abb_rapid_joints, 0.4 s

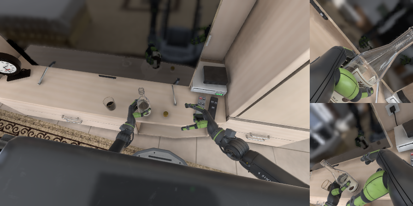R joints -3 50 -47 109 -135 -5 -116, 349 -83 228, 8 94 -34, 100 -9 -1, 96, tips 15 -11 123, 24 104 125, 6 104 126, -10 40 66, -21 39 60. L joints -3 -2 1 48 163 -46 -82, 444 128 95, 67 -74 -2, -74 -67 -4, 56, tips 17 -11 124, 20 -83 125, 3 -82 126, -13 -83 122, -28 -89 109. Torso joints 207. Camera 84 10 810, 47 8 -88, 17 -98 0
T_ROB_R: MoveAbsJ [-3.2,49.9,-46.7,109.0,-134.7,-4.7,-115.8], vmax, fine, tool0;
T_ROB_R: g_MoveTo 96.0;
T_ROB_R: Set_thumb [14.6,-10.6,123.5];
T_ROB_R: Set_index [23.9,103.7,124.9];
T_ROB_R: Set_middle [5.9,104.3,125.5];
T_ROB_R: Set_ring [-9.6,40.2,66.0];
T_ROB_R: Set_little [-21.4,39.3,59.7];
T_ROB_L: MoveAbsJ [-3.1,-2.2,1.3,48.4,162.6,-46.2,-82.1], vmax, fine, tool0;
T_ROB_L: g_MoveTo 55.9;
T_ROB_L: Set_thumb [16.9,-11.4,124.1];
T_ROB_L: Set_index [20.0,-82.7,125.2];
T_ROB_L: Set_middle [2.9,-82.0,125.6];
T_ROB_L: Set_ring [-13.4,-82.8,121.6];
T_ROB_L: Set_little [-28.2,-88.5,109.5];
Set_torso [206.7];

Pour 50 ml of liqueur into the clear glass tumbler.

T_ROB_R: Set_thumb [14.7,-10.8,123.7];
T_ROB_R: Set_index [23.8,103.8,124.9];
T_ROB_R: Set_middle [5.8,104.5,125.5];
T_ROB_R: Set_ring [-9.7,40.3,65.6];
T_ROB_R: Set_little [-20.7,39.1,59.4];
T_ROB_L: MoveAbsJ [-2.3,-2.3,1.7,46.3,162.5,-47.2,-82.5], vmax, fine, tool0;
T_ROB_L: g_MoveTo 41.0;
T_ROB_L: Set_thumb [21.2,-68.3,101.1];
T_ROB_L: Set_index [20.1,-48.6,117.3];
T_ROB_L: Set_middle [4.1,-62.7,121.1];
T_ROB_L: Set_ring [-12.1,-76.1,120.1];
T_ROB_L: Set_little [-27.9,-87.9,109.9];
